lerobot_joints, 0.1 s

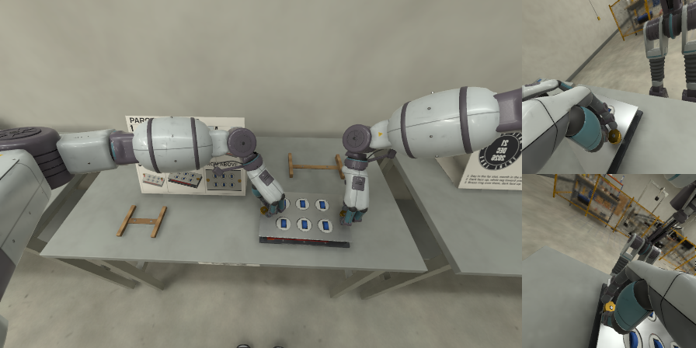R joints -62 135 42 106 -54 72 49, 484 -275 66, 0 -1 -100, -98 18 0, 17, tips 19 38 153, 34 72 153, 8 80 155. L joints 85 39 -93 109 105 -60 -65, 488 -5 72, 1 -1 -100, 57 82 0, 0, tips 11 -60 147, 35 -71 155, 9 -72 156. Torso joints 538. Base. Head 3 50. Camera 144 0 661, 64 3 -77, 4 -100 0
{"right_j1.pos": -61.5, "right_j2.pos": 134.8, "right_j3.pos": 41.9, "right_j4.pos": 105.7, "right_j5.pos": -54.4, "right_j6.pos": 72.5, "right_j7.pos": 49.2, "right_grip.pos": 14, "right_thumb_x.pos": 18.9, "right_thumb_y.pos": 38.4, "right_thumb_z.pos": 152.7, "right_index_x.pos": 33.9, "right_index_y.pos": 71.7, "right_index_z.pos": 153.0, "right_middle_x.pos": 8.4, "right_middle_y.pos": 80.1, "right_middle_z.pos": 154.6, "left_j1.pos": 85.3, "left_j2.pos": 39.0, "left_j3.pos": -93.2, "left_j4.pos": 109.0, "left_j5.pos": 104.8, "left_j6.pos": -60.4, "left_j7.pos": -64.8, "left_grip.pos": 0, "left_thumb_x.pos": 10.6, "left_thumb_y.pos": -59.9, "left_thumb_z.pos": 147.3, "left_index_x.pos": 35.3, "left_index_y.pos": -71.1, "left_index_z.pos": 155.1, "left_middle_x.pos": 9.4, "left_middle_y.pos": -71.7, "left_middle_z.pos": 155.6, "t1.pos": 537.9, "forward.pos": 0.0, "left.pos": 0.0, "turn_left.pos": 0.0, "pan.pos": 2.6, "tilt.pos": 50.0}

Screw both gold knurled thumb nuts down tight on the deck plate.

{"right_j1.pos": -61.5, "right_j2.pos": 134.2, "right_j3.pos": 42.1, "right_j4.pos": 105.7, "right_j5.pos": -53.0, "right_j6.pos": 71.1, "right_j7.pos": 51.0, "right_grip.pos": 2, "right_thumb_x.pos": 25.9, "right_thumb_y.pos": 72.4, "right_thumb_z.pos": 139.7, "right_index_x.pos": 31.0, "right_index_y.pos": 62.7, "right_index_z.pos": 150.0, "right_middle_x.pos": 7.5, "right_middle_y.pos": 61.1, "right_middle_z.pos": 146.6, "left_j1.pos": 85.3, "left_j2.pos": 39.3, "left_j3.pos": -93.2, "left_j4.pos": 108.8, "left_j5.pos": 105.0, "left_j6.pos": -60.7, "left_j7.pos": -65.3, "left_grip.pos": 0, "left_thumb_x.pos": 24.2, "left_thumb_y.pos": -80.4, "left_thumb_z.pos": 138.1, "left_index_x.pos": 29.6, "left_index_y.pos": -51.7, "left_index_z.pos": 147.0, "left_middle_x.pos": 7.5, "left_middle_y.pos": -51.6, "left_middle_z.pos": 145.4, "t1.pos": 537.7, "forward.pos": 0.0, "left.pos": -0.1, "turn_left.pos": 0.0, "pan.pos": 2.5, "tilt.pos": 50.0}
